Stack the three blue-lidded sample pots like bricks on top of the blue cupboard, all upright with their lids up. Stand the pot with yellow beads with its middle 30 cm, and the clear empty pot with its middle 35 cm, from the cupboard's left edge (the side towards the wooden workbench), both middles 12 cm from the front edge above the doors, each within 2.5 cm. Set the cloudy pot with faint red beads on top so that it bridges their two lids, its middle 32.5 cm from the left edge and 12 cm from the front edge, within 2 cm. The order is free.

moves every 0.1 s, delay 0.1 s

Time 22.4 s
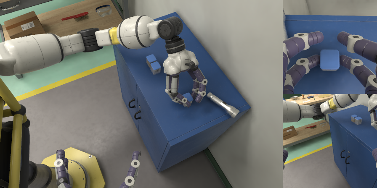C561 R464672282496523597599510501202t529383735i529616735m471616735r471384735e452756146 L554720362531569435410500457020t529524732i529478731m471469734r471531734e428716449

Lt500492498i500511496m500525492r500475492
Lt500514506i500480508m500502501r500498501
L500499500
L500494500i500482507m500503501
L499488501r500496500
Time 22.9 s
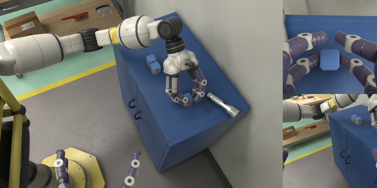C561 R464672282496523597599510501202t529383735i529616735m471616735r471384735e452756146 L554720362531569435410500457027t529527734i529474733m471468735r471532735e428715449

L495478506m500505500r500495500
L489472514m500506499
L481472527m500506498r500494499
L474479538m500506498r500494498
L469485544m500507498r500493498
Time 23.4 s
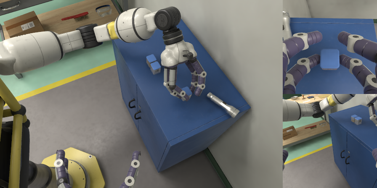C561 R464672282496523597599510501202t529383735i529616735m471616735r471384735e452756146 L548708369532569436410501456032t529529734i529471735m471468736r471532736e424711456

L468490544m500507497r500492497
L468491543e472496528
L468491544m500508497r500492497e471494528
L467491544r500492497
L467492545m500509497r500491497
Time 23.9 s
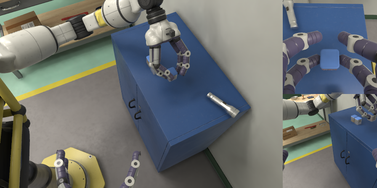C561 R464672282496523597599510501202t529383735i529616735m471616735r471384735e452756146 L531702392533569435410501456032t529529734i529471735m471468735r471531735e407710471

L469493543500502502500m500510497
L471496541r500490497
L477501533m500510497
L482506524m500511497
L490510514r500489497
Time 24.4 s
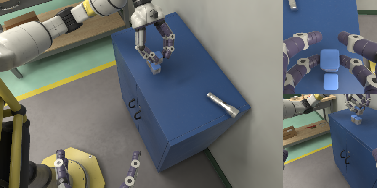C561 R464672282496523597599510501202t529383735i529616735m471616735r471384735e452756146 L516700412532569435410501457032t529529734i529471735m471469735r471531735e392709481

L496510505r500489496
L500507500m500512496r500488496
hold
Lm500513496r500488496
hold
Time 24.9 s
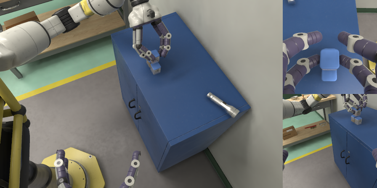C561 R464672282496523597599510501202t529383735i529616735m471616735r471384735e452756146 L515703414531569435410500457032t529529734i529471735m471469735r471531735e391710481

Lm500514496r500487496
hold
L500504500r500486496
L500507500m500515496
L500510499
L500509499m500516495r500485495
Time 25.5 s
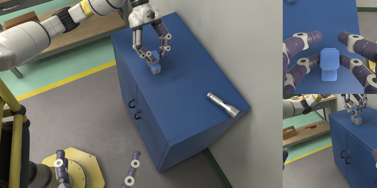C561 R464672282496523597599510501202t529383735i529616735m471616735r471384735e452756146 L515705414531570435410500457032t529529734i529471735m471469735r471531735e391711481

L500506500
L500503501m500516495
L500502500r500484495
Lm500517495
hold
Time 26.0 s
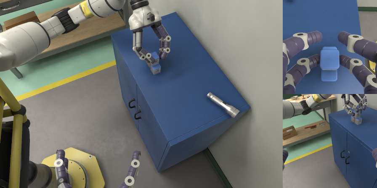C561 R464672282496523597599510501202t529383735i529616735m471616735r471384735e452756146 L514708414531569435410500457032t529529734i529471735m471469735r471531735e390712481

Lr500483495
Lt500507500i500494500m500511495r500489495
Lt500519500i500482500m500497496r500503496
Li500482499m500493496r500507496
Lt500511500i500487500m500491498r500510498
Li500495500m500489501r500511501
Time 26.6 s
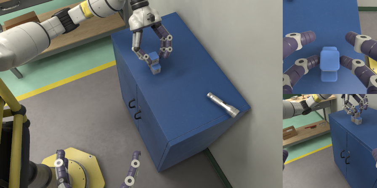C561 R464672282496523597599510501202t529383735i529616735m471616735r471384735e452756146 L515708414531570435410500457068t529547734i529453734m471463731r471537731e390712481

Lm500490503r500510503
L500499501m500492503r500507503
L499496502
L499490503
L497481507
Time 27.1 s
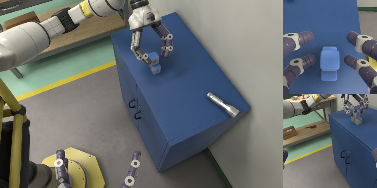C561 R464672282496523597599510501202t529383735i529616735m471616735r471384735e452756146 L514706415531569435410500457069t529548734i529452735m471453734r471547734e390712481

L495472511
L491465519
L489463524
L488464527
L488469525
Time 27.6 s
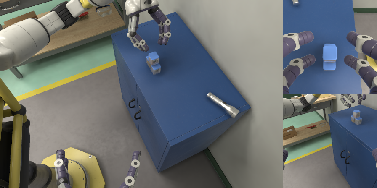C561 R464672282496523597599510501202t529383735i529616735m471616735r471384735e452756146 L510689425531569435410500457070t529548734i529452735m471452735r471547734e390703484

L489475522
L492480517
L495487512
L497492507
L498497503
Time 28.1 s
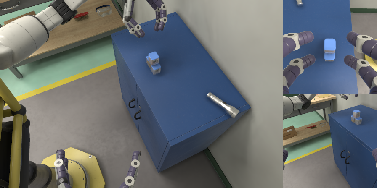C561 R464672282496523597599510501202t529383735i529616735m471616735r471384735e452756146 L506679433531569435410500457070t529548734i529452735m471452735r471547734e390697486

hold
hold
hold
hold
hold
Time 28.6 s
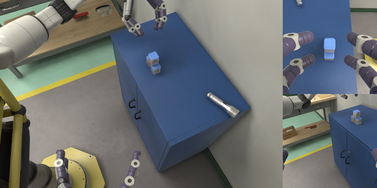C561 R464672282496523597599510501202t529383735i529616735m471616735r471384735e452756146 L505679433531569435410500457070t529548734i529452735m471452735r471547734e390697486

hold
hold
hold
hold
hold
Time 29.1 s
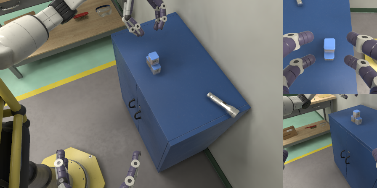C561 R464672282496523597599510501202t529383735i529616735m471616735r471384735e452756146 L505679433531569435410500457070t529548734i529452735m471452735r471547734e390697486

done
